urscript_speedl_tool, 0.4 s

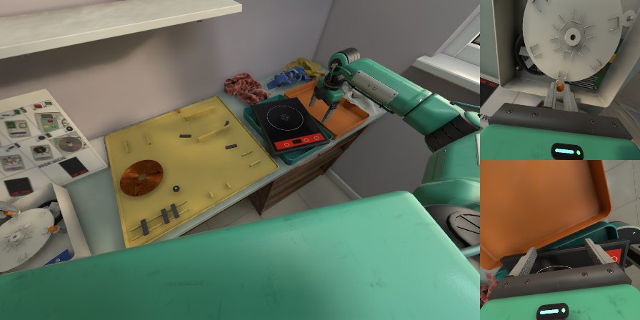R 349 476 575, 0 100 0, 26 0 -96, 100. L -710 490 138, 0 100 0, -69 0 -72, 14. Base. Camera 1361, 0 83 55, 100 0 0

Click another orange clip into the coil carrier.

speedl(in_tool([0.000, 0.000, 0.000, 0.00, 0.00, 0.00]), a=5) # right
rq_move(23) # right
speedl(in_tool([0.001, 0.000, 0.016, 0.00, 0.00, 0.00]), a=5) # left
rq_move(255) # left
set_base([0.000, 0.000, 0.000])
